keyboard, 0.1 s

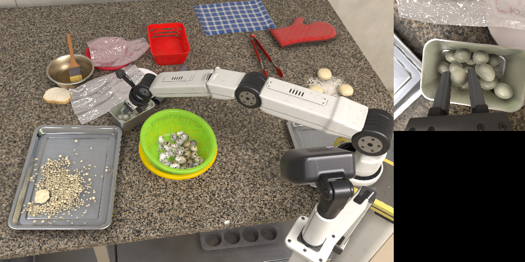R -182 1065 1008, -41 87 29, 58 0 82, 22. Camera 1134, 4 76 65, 100 -5 0

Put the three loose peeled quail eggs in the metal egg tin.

> f4 x2
